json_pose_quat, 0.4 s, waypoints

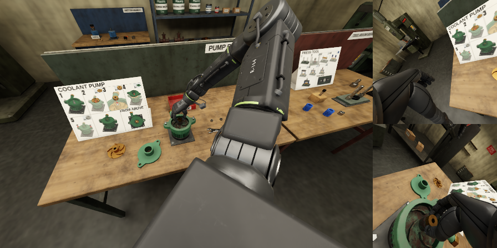R 388 -426 130, 6 -4 -100, 62 79 0, 19, tips 14 20 104, 20 52 105, 5 52 105, -8 34 48, -18 33 44. L 559 102 305, 0 0 -100, -100 0 0, 81, tips 13 10 103, 18 -89 104, 3 -90 105, -11 -90 102, -24 -88 86. Base. Head -56 48. Camera 98 -67 599, 38 -56 -74, -83 -56 0
{"right": {"position": [0.388, -0.426, 0.130], "rotation": [0.033, 0.327, 0.944, -0.010], "gripper": 0.019, "thumb": [0.014, 0.020, 0.104], "index": [0.020, 0.052, 0.105], "middle": [0.005, 0.052, 0.105], "ring": [-0.008, 0.034, 0.048], "little": [-0.018, 0.033, 0.044]}, "left": {"position": [0.559, 0.102, 0.305], "rotation": [0.000, -0.707, 0.707, 0.001], "gripper": 0.081, "thumb": [0.013, 0.010, 0.103], "index": [0.018, -0.089, 0.104], "middle": [0.003, -0.090, 0.105], "ring": [-0.011, -0.090, 0.102], "little": [-0.024, -0.088, 0.086]}, "base": [0.000, 0.000, 0.000], "head": [-0.970, 0.830]}

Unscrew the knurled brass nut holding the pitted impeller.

{"right": {"position": [0.385, -0.426, 0.130], "rotation": [0.082, -0.137, 0.987, 0.009], "gripper": 0.004, "thumb": [0.013, 0.035, 0.100], "index": [0.019, 0.046, 0.103], "middle": [0.005, 0.045, 0.102], "ring": [-0.009, 0.035, 0.048], "little": [-0.018, 0.035, 0.042]}, "left": {"rotation": [0.000, -0.707, 0.707, 0.002]}, "head": [-0.969, 0.830]}
